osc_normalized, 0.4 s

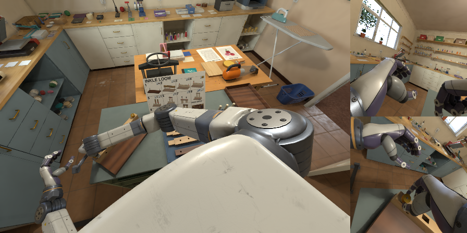R 527 189 954, 1 5 -100, 82 57 3, 13, tips 13 27 125, 15 66 125, 7 45 69, -10 42 62, -22 41 55. L 581 290 1006, 68 -67 -31, -70 -46 -55, 46, tips 15 -16 124, 20 -77 125, 4 -77 125, -13 -78 121, -28 -80 109. Base. Camera 107 -43 1611, 45 -34 -83, -61 -79 0

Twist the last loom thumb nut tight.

[0.000, 0.000, 0.000, 0.000, 0.000, 0.000, 0.78, -0.097, 0.033, 0.000, 0.092, -0.030, 0.001, 0.000, 0.000, 0.000, 0.000, 0.000, 0.000, 0.000, 0.000, 0.000, 0.000, 0.000, 0.000, 0.000, 0.000, 0.000, 0.03, 0.000, 0.000, 0.000, 0.000, 0.000, 0.000, 0.000, 0.000, 0.000, 0.000, 0.000, 0.000, 0.000, 0.000, 0.000, 0.000, 0.000, 0.000]
